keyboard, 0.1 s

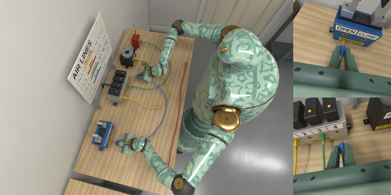R -95 1057 640, -71 67 19, 23 -3 97, 13. L -205 1058 180, -74 65 16, 20 -1 98, 13. Base. Camera 1147, -3 91 41, 100 4 0

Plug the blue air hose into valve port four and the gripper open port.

R> a4 f7 s2 x13 L> a4 f7 w1 x13
